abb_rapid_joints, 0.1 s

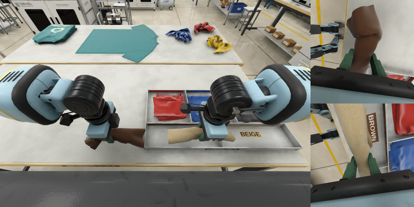R joints 110 46 -96 133 -96 85 -3, 346 -168 946, 0 0 -100, 100 0 0, 28. L joints 106 45 -92 132 84 -88 -2, 346 158 945, 0 0 -100, 100 0 0, 42. Torso joints 453. Base. Head 0 52. Camera 161 1 1361, 62 0 -79, 0 -100 0
T_ROB_R: MoveAbsJ [109.7,46.4,-96.3,133.1,-95.7,85.3,-2.8], vmax, fine, tool0;
T_ROB_R: g_MoveTo 27.8;
T_ROB_L: MoveAbsJ [106.1,44.5,-92.4,132.3,83.7,-87.9,-2.0], vmax, fine, tool0;
T_ROB_L: g_MoveTo 42.1;
Set_torso [453.1];
Set_base [0.0,0.0,0.0];
Set_head [0.0,52.0];

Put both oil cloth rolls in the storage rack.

T_ROB_R: MoveAbsJ [109.8,46.4,-96.2,133.2,-95.6,85.4,-2.7], vmax, fine, tool0;
T_ROB_R: g_MoveTo 17.9;
T_ROB_L: MoveAbsJ [106.3,44.5,-92.3,132.4,83.9,-88.0,-1.9], vmax, fine, tool0;
T_ROB_L: g_MoveTo 32.2;
Set_base [-0.9,-7.6,0.0];
Set_head [-0.1,52.0];
